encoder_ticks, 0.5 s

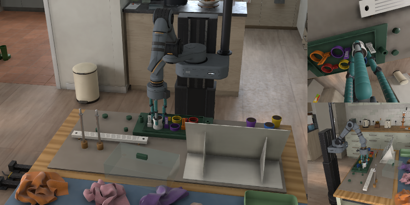R joints 47 -42 33 120 -7 31 -44, 489 -140 82, 0 0 -100, 51 -86 0, 49. Torso joints 831. Base. Camera 2207 186 1141, -86 -17 -48, -19 98 -2
2578,1573,2426,3415,1964,2400,1552,49,831,0,0,2048

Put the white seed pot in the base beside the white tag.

2579,1572,2440,3418,1973,2379,1555,46,831,0,0,2048
